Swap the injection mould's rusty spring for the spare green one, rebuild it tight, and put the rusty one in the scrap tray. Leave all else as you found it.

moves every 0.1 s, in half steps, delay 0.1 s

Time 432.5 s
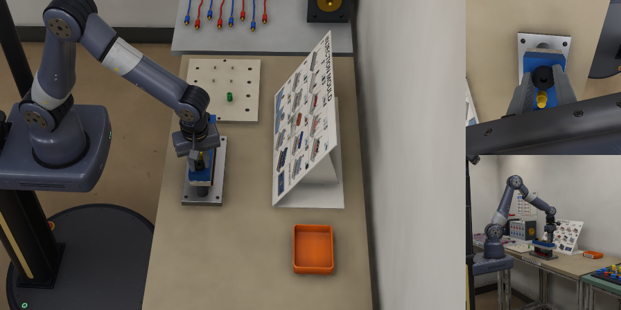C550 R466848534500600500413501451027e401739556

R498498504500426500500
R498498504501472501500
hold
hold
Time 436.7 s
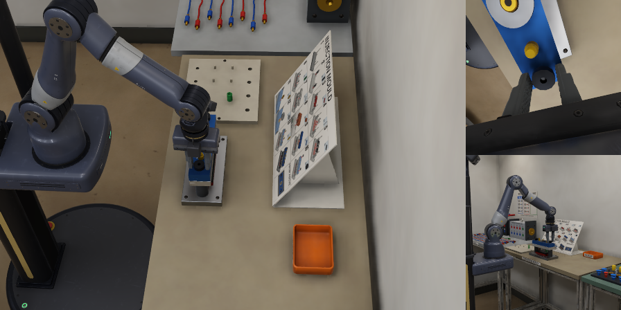C550 R466848534500600501594500467034e401739556

R500500500500542500500
R500498500500512500500
hold
R497498500500480500500
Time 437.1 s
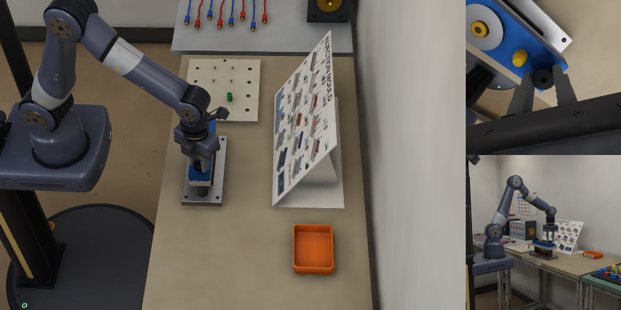C550 R466848534500600501581500441027e401739556

R497498500500438500500
R497498500500408500490
R499498499500396500500
R500498500500396500500
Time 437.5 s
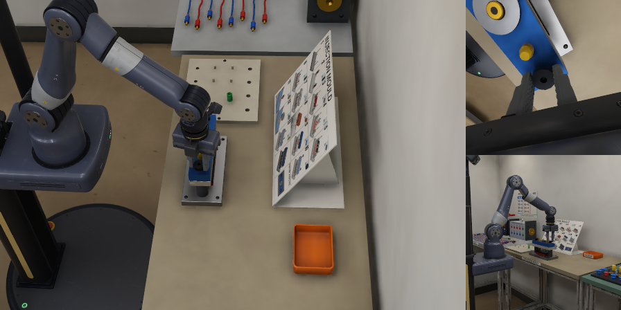C550 R466848534500600501599500487027e401739556

R500498500500396500500
R500498500500396500500
R500498500500396500500
R500496500500396500500
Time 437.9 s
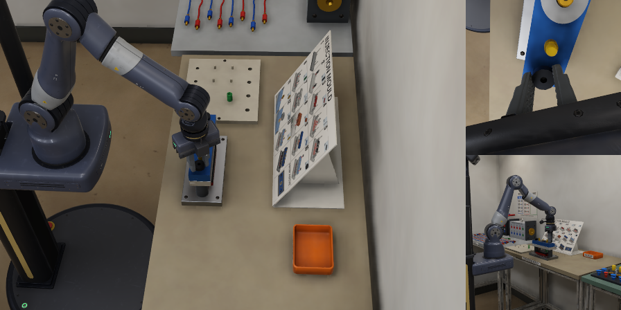C550 R466848534500600500585500553027e401739556

R500496500501396501500
R501496501501396501500
R501496501500398500500
R501496501500396500500
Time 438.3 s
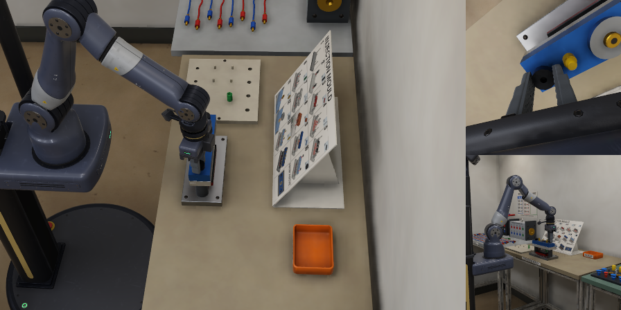C550 R466848534500600500513500599027e401739556

R501496501500396500500
R501496501501398501500
R501496501501396501500
R503496503500396500500
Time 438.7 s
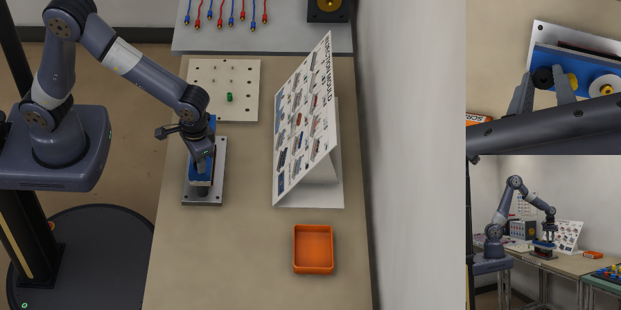C550 R466848534500600500447500585027e401739556

R501494504503396500500
R501494504503396500500
R501494504501398501500
R500496503501398501500
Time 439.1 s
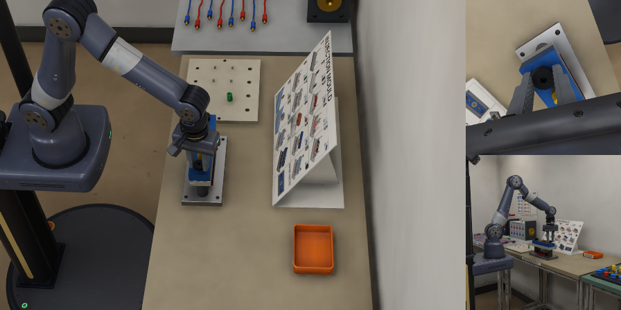C550 R466847534500600500402500522027e401739556

R500498503501396499500
R500498503501396499500
R500498503501398499500
R499498501501416501500
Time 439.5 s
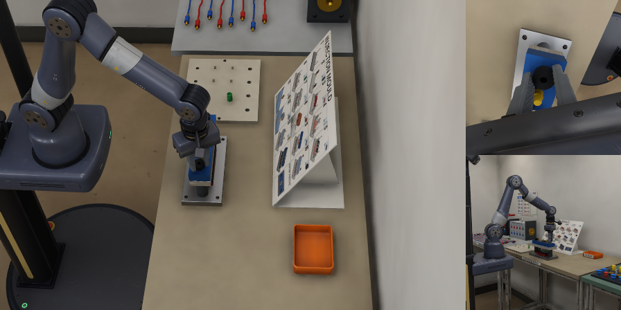C550 R466847534500600500421500439027e401739556

R499498501501458501500
R499498501500488500500
hold
hold
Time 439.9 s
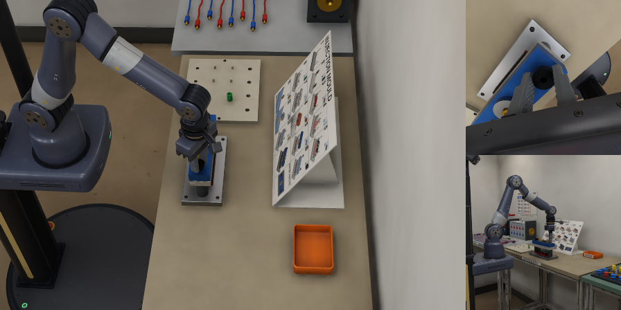C550 R466847534500600500441500419027e401739556

R498474504
R498452510501502499500
R499450541501504499500
R505460574500506500500
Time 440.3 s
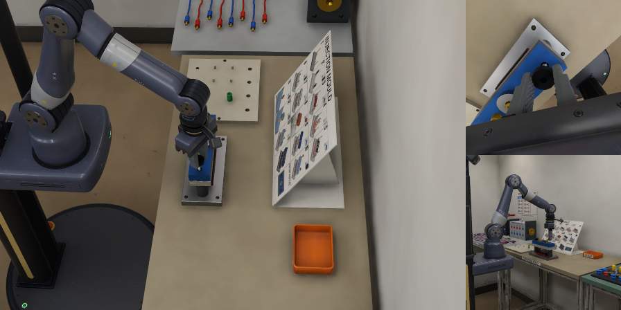C550 R466841536501600500441501419027e397737559

R507478594500506500500
R506492602500506500500
R506500605501506501500
R508500604503506500500
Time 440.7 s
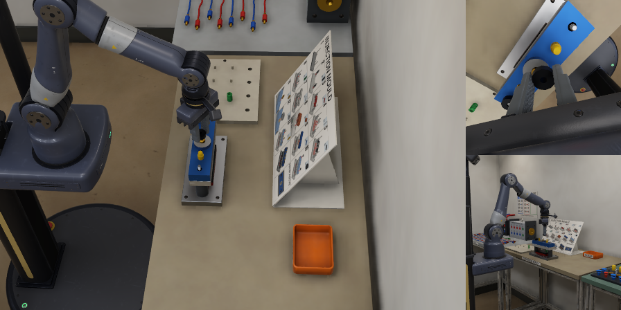C550 R467837554500600500438500422027e395736564

R508498601501506499500
R508498604501506499500
R508500604500506500500
R506502605500506500500
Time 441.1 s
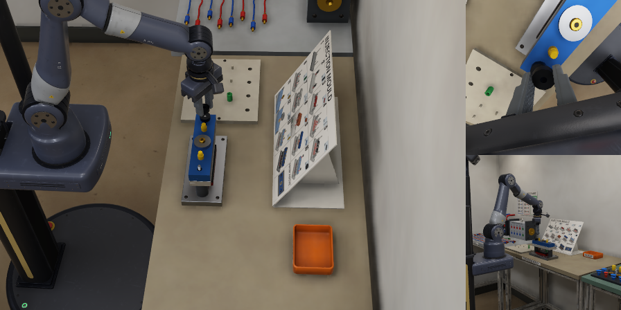C550 R469837580500600500434500425027e397737573

R506512602501506499500
R505526598503506500500
R506548584503506500500
R505568571501506499500
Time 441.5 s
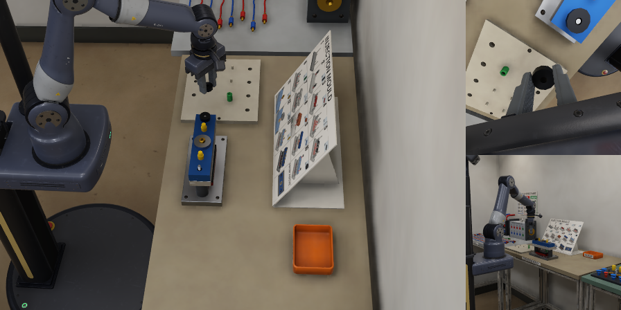C550 R470841602500600500430500428027e403740581

R503584548501506499500
R501596528500506500500
R499600511500506500500
R499594501501506499500
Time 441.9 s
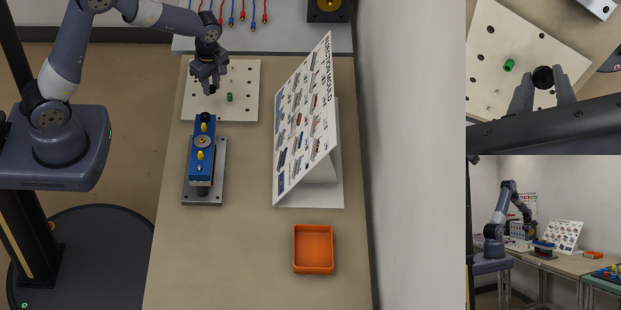C550 R471861612500600500427499432027e414748588

R499574499
R497552497
R497524497
R497506497500500500513
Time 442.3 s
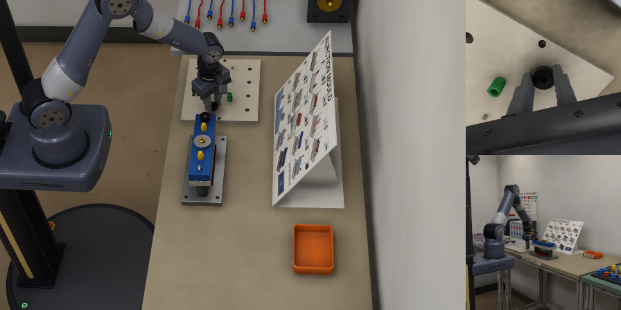C550 R471876612500600500426500433027e420753591

R499500499
hold
hold
hold
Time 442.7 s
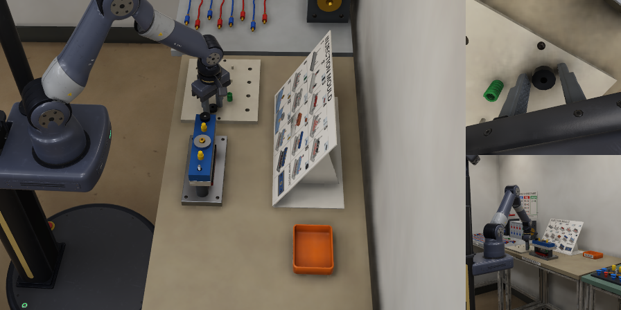C550 R471876612500600500425500433040e421753591

hold
R499476499
R499454499500508500500
R499446499500542500500
R499450499500578500500
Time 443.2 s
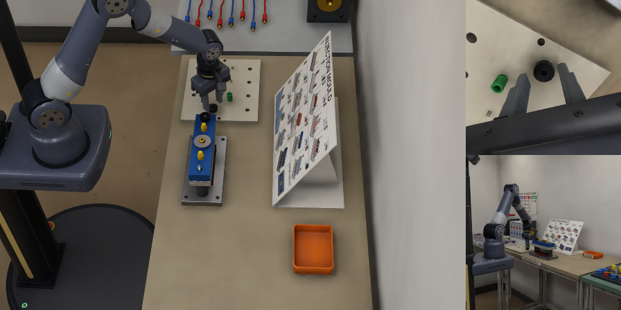C550 R471870612500600500421500438040e418751590

R499450499500598500500
R499452499500604500500
R499454496500606500500
R499454493500606500500
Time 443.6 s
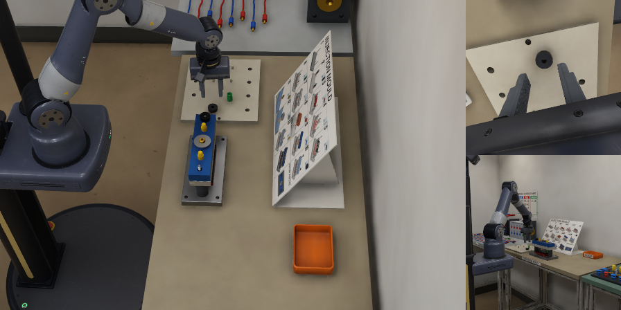C550 R471858612500600500401500517040e411745587

R498456491500604500500
R496462490500604500500
R498464486499606499500
R499466484499606499500
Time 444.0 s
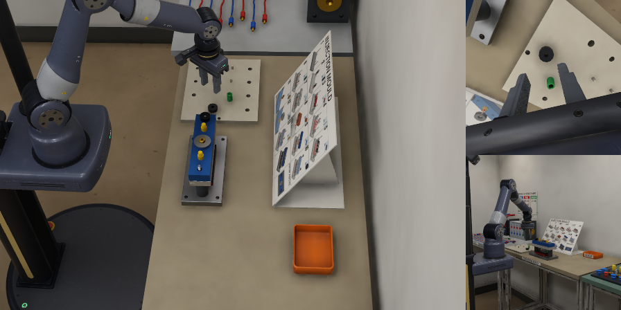C550 R471849610500600500443500582040e407742584

R498466483501606499500
R497470479501606499500
R497472476500606500500
R496476474500606500500
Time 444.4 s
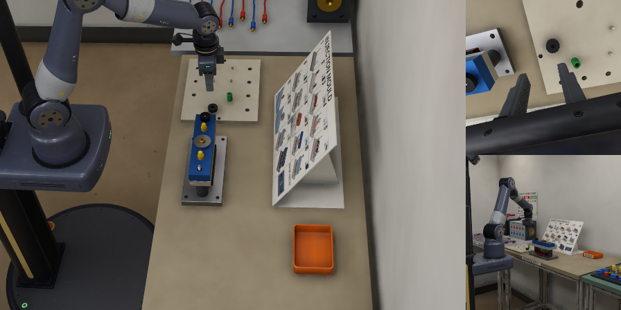C550 R471844606500600500510500600040e404740582

R497478473500604500500
R496480471500604500500
R497482467500606500500
R495486464501604499500
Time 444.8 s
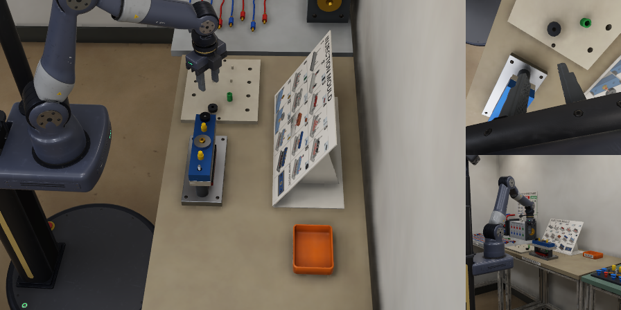C550 R470839601500600500578500563040e401739579

R495488462499606499500
R496490460499606499500
R496492457500606500500
R494496454500606500500
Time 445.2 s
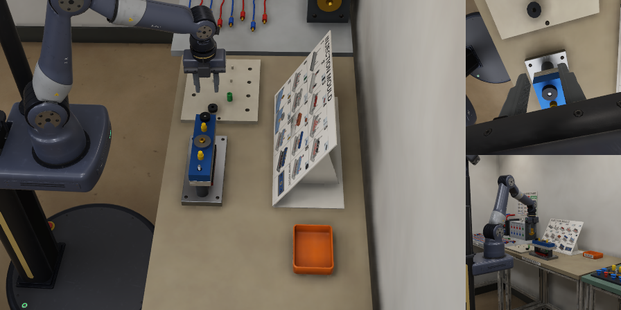C550 R470837591500600500598500478040e397737575

R495498453500604500500
R495498453499602499500
R495498456499598499500
R495498462500588500500
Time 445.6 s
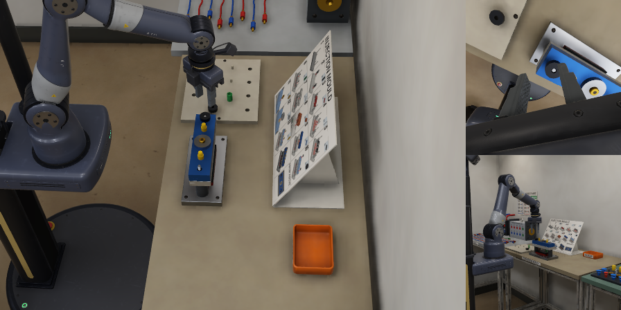C550 R469836581500600500554500416040e396736572

R497500476500554500500
R498500491
hold
hold
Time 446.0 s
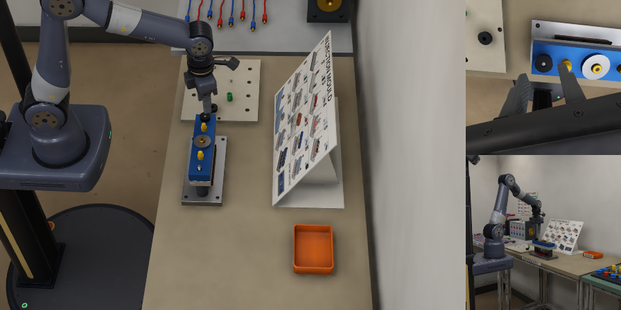C550 R469836578500600500533500405040e396736571

R499520499500500500495
R496538498
R496542498
R497538500
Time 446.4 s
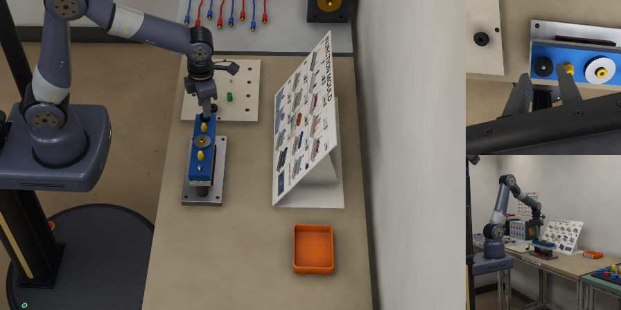C550 R468843578500600500532500405035e398737571

R499534499
R499528499
R499518499
hold
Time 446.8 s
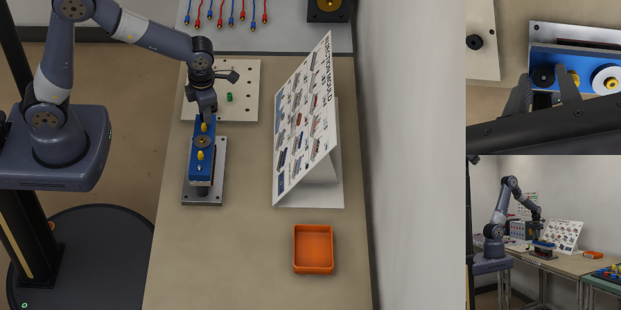C550 R468849578500600500533500405035e402739572

hold
R497498500501500499480
hold
R499498499
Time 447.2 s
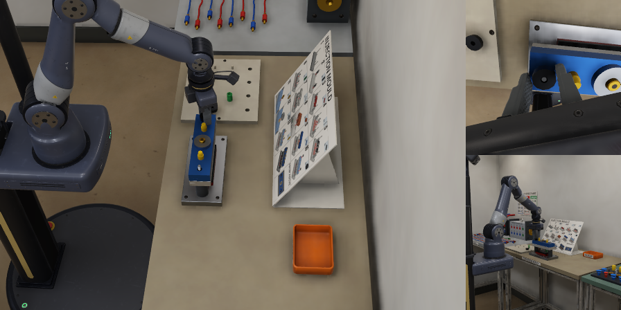C550 R468849578500600501533501405030e402739572

hold
R499498501500500500500
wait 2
R500498500500454500500
R500498500500408500500
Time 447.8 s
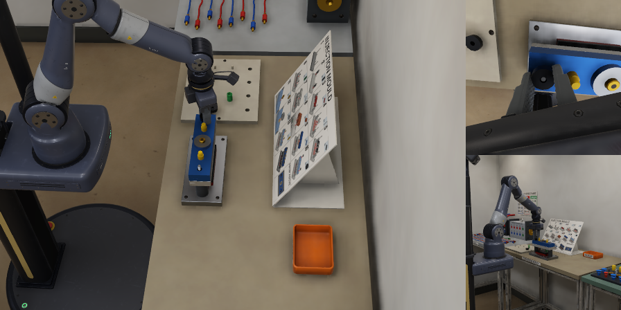C550 R468849578500600501545500411027e402739571

R500498500500392500500
R499498501500394500500
R499498501500392500500
R499498501500392500500
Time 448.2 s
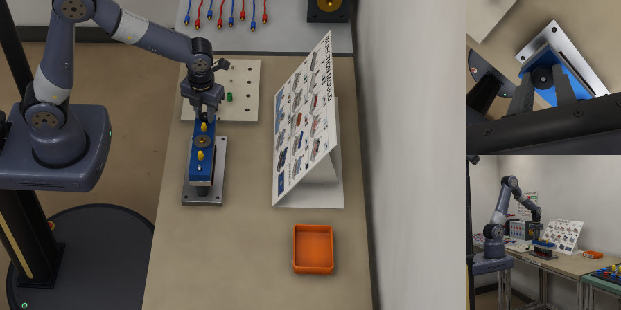C550 R468849578500600501596500472027e402739571

R499498501500392500500
R499498501500392500500
R499498501499390501500
R499498501499392501500
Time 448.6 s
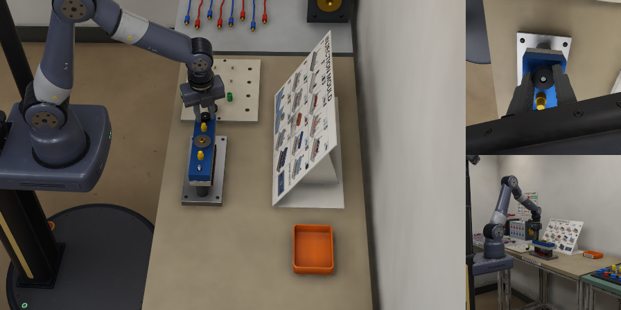C550 R468849578500600501586499551027e402739571

R499498501500392500500
R499498501500392500500
R499498501500390500500
R499498501500392500500
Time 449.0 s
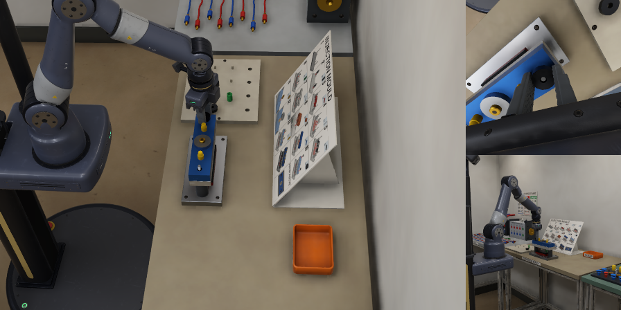C550 R468849578501600501531499595027e402738571

R499498501499392501500
R499498501499392501500
R499498501500392500500
R499498501500392500500
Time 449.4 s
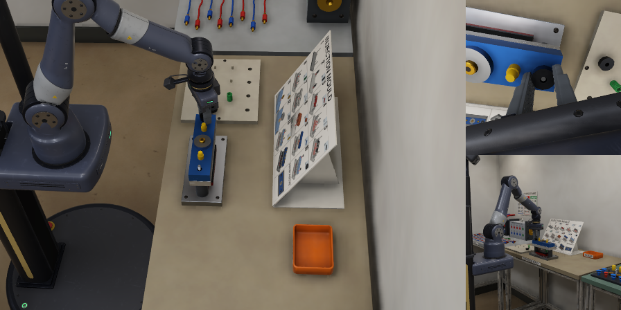C550 R468849578500600501452500588027e402739571

R499498501500392500500
R499498501500392500500
R499498501499394501500
R499498501499392501500
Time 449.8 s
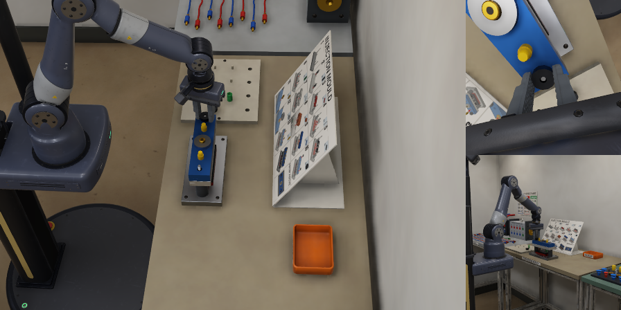C550 R468849578500600501403500525027e402738571

R499498501500392500500
R499498501500392500500
R499498501500392500500
R499498501500392500500
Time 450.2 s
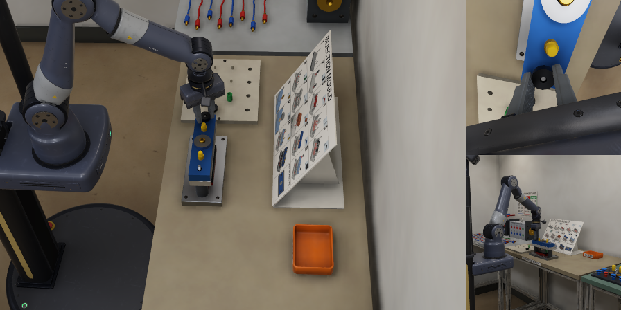C550 R468849578501600500416501446027e402738571

R499498501500392500500
R499498501499398501500
R499498501499438501500
R499498501500476500500
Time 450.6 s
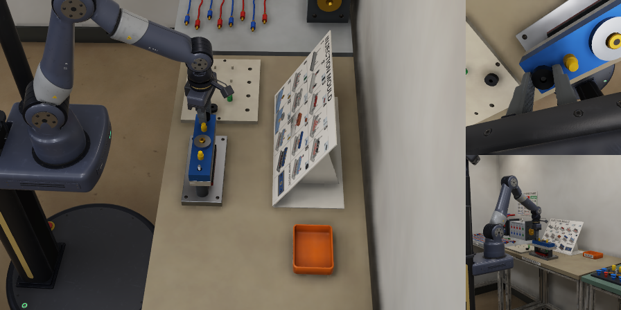C550 R468849578501600500475501403027e401738571

hold
hold
R499498499500500500500
hold
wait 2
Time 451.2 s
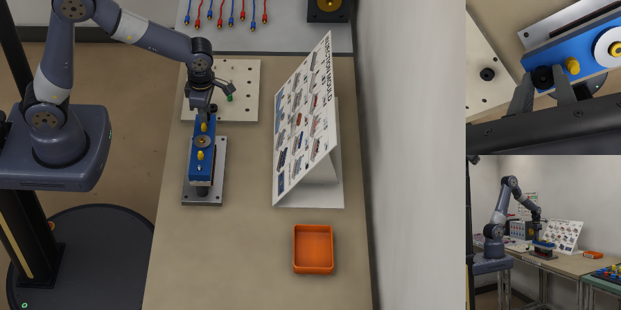C550 R468849578501600501480501402027e401738571

R499498501500500500510
R499498501500500500507
R499500499
hold
R499500499500504500500
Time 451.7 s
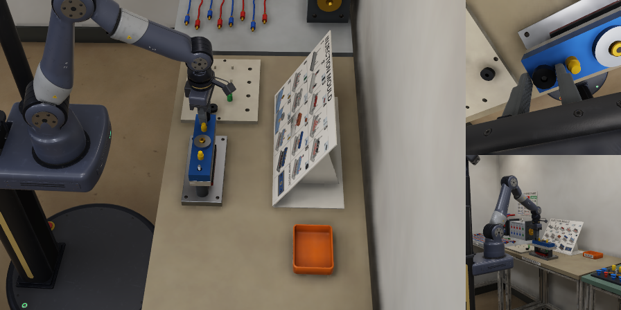C550 R468849578501600500481501402034e401738571

R497498500500540500500
R499498501500584500500
R500498500500606500500
R499498499500610500500
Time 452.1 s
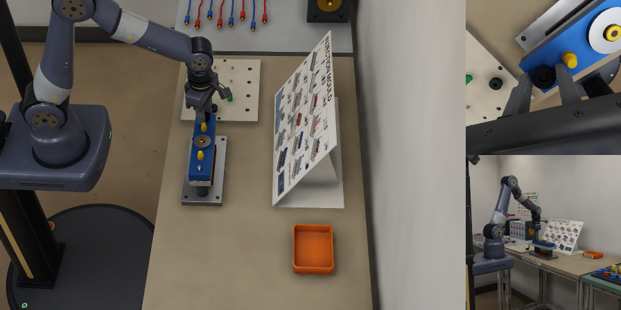C550 R468849578500600500443501418034e402739572

R499498499500612500500
R499498499500610500500
R499500499500610500500
R499500499500610500500
